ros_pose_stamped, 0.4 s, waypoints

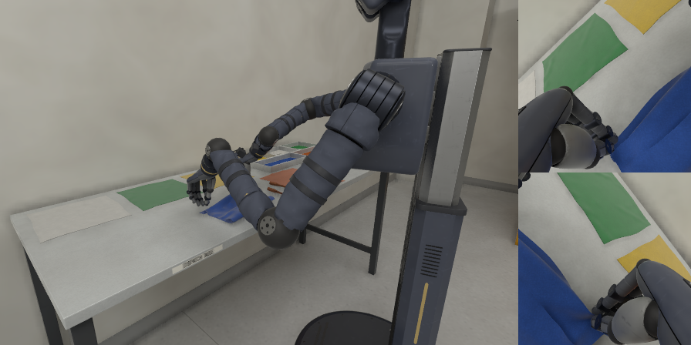R 527 -69 841, 0 0 -100, 100 10 0, 0, tips 15 39 125, 20 51 126, 4 48 125, -13 47 122, -28 49 109. L 561 123 839, 0 0 -100, -92 39 0, 0, tips 13 -45 124, 21 -50 125, 4 -50 125, -13 -51 122, -27 -53 109. Base. Camera 32 875 1211, 39 -87 -29, -91 -41 0
right_pose: {position: {x: 0.5267, y: -0.0686, z: 0.8410}, orientation: {x: -0.672, y: -0.741, z: 0.001, w: 0.002}}
right_gripper: {position: 0.0000}
right_thumb: {thumb_x: 0.0154, thumb_y: 0.0391, thumb_z: 0.1252}
right_index: {index_x: 0.0203, index_y: 0.0508, index_z: 0.1257}
right_middle: {middle_x: 0.0041, middle_y: 0.0477, middle_z: 0.1255}
right_ring: {ring_x: -0.0127, ring_y: 0.0467, ring_z: 0.1219}
right_little: {little_x: -0.0281, little_y: 0.0491, little_z: 0.1095}
left_pose: {position: {x: 0.5612, y: 0.1229, z: 0.8391}, orientation: {x: 0.554, y: -0.832, z: 0.002, w: 0.001}}
left_gripper: {position: 0.0000}
left_thumb: {thumb_x: 0.0129, thumb_y: -0.0445, thumb_z: 0.1239}
left_index: {index_x: 0.0212, index_y: -0.0495, index_z: 0.1253}
left_middle: {middle_x: 0.0037, middle_y: -0.0504, middle_z: 0.1252}
left_ring: {ring_x: -0.0127, ring_y: -0.0511, ring_z: 0.1220}
left_little: {little_x: -0.0272, little_y: -0.0525, little_z: 0.1088}
base: {forward: 0.0000, left: 0.0000, turn_left: 0.000}

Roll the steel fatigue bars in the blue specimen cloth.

right_pose: {position: {x: 0.5276, y: -0.0697, z: 0.8408}, orientation: {x: -0.662, y: -0.750, z: 0.001, w: 0.002}}
right_gripper: {position: 0.0006}
right_thumb: {thumb_x: 0.0169, thumb_y: 0.0604, thumb_z: 0.1166}
right_index: {index_x: 0.0196, index_y: 0.0397, index_z: 0.1214}
right_middle: {middle_x: 0.0046, middle_y: 0.0425, middle_z: 0.1229}
right_ring: {ring_x: -0.0127, ring_y: 0.0467, ring_z: 0.1220}
right_little: {little_x: -0.0276, little_y: 0.0499, little_z: 0.1095}
left_pose: {position: {x: 0.5609, y: 0.1165, z: 0.8393}, orientation: {x: 0.558, y: -0.830, z: 0.002, w: 0.001}}
left_gripper: {position: 0.0153}
left_thumb: {thumb_x: 0.0151, thumb_y: -0.0280, thumb_z: 0.1242}
left_index: {index_x: 0.0209, index_y: -0.0647, index_z: 0.1267}
left_middle: {middle_x: 0.0039, middle_y: -0.0696, middle_z: 0.1274}
left_ring: {ring_x: -0.0127, ring_y: -0.0633, ring_z: 0.1220}
left_little: {little_x: -0.0274, little_y: -0.0669, little_z: 0.1100}
